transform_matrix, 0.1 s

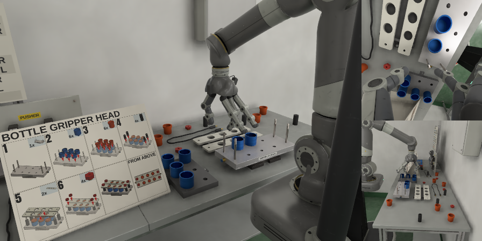R 446 23 160, -1 0 -100, -98 -21 1, 63, tips 0 -45 176, 30 125 157, 0 42 178, -30 122 160. Base. Camera -268 625 524, 80 -48 -36, -53 -85 -4
matrix: 0.209 -0.978 -0.012 0.446 -0.978 -0.209 -0.004 0.023 0.001 0.013 -1.000 0.160; gripper: 0.063; thumb: 0.000 -0.045 0.176; index: 0.030 0.125 0.157; middle: 0.000 0.042 0.178; ring: -0.030 0.122 0.160
base: 0.000 0.000 0.000

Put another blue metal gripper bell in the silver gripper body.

matrix: 0.277 -0.961 -0.003 0.468 -0.961 -0.277 -0.004 0.066 0.003 0.004 -1.000 0.160; gripper: 0.064; thumb: 0.000 -0.045 0.175; index: 0.030 0.124 0.157; ring: -0.030 0.126 0.156
